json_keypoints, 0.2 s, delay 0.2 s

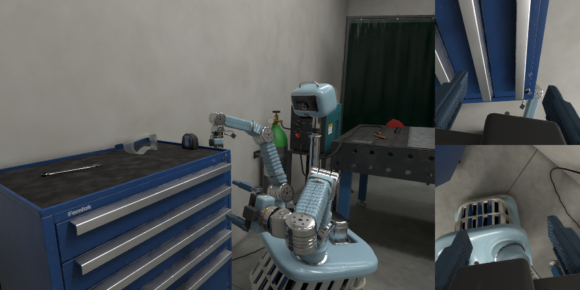R 424 -202 839, 0 0 -100, 0 -100 0, 94. L 471 450 880, 52 -86 5, -22 -7 97, 94. Camera 624 1164 1190, -14 -97 -19, -99 15 -2
{"right": {"points": [424.5, -202.1, 959.4, 424.3, -145.1, 839.4, 424.3, -259.1, 839.4]}, "left": {"points": [409.1, 552.6, 874.1, 458.6, 445.8, 935.6, 483.3, 454.2, 824.6]}}

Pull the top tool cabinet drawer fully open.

{"right": {"points": [424.4, -202.3, 959.3, 424.3, -145.3, 839.3, 424.3, -259.3, 839.3]}, "left": {"points": [447.0, 554.9, 847.9, 492.6, 470.8, 940.0, 529.1, 451.3, 833.7]}}
